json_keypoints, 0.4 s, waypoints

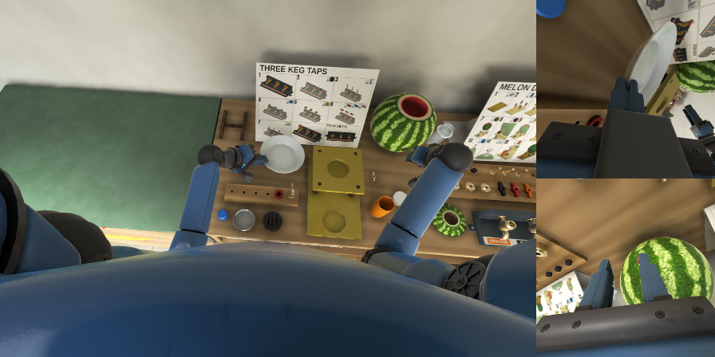R 516 -452 149, 45 -16 -88, 38 92 3, 36. L 497 63 99, 38 -63 -68, 35 -58 73, 4. Base. Camera 90 5 864, 40 4 -91, 9 -100 0
{"right": {"points": [462.1, -432.8, 254.8, 505.7, -477.4, 148.6, 527.1, -426.1, 150.3]}, "left": {"points": [451.0, 138.0, 180.4, 500.8, 55.7, 107.7, 492.4, 69.5, 90.2]}, "base": [0.0, 0.0, 0.000]}

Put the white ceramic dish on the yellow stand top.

{"right": {"points": [461.8, -432.5, 254.8, 505.4, -477.1, 148.5, 526.7, -425.8, 150.3]}, "left": {"points": [446.8, 147.0, 240.3, 499.4, 64.0, 170.7, 492.2, 74.9, 155.2]}}
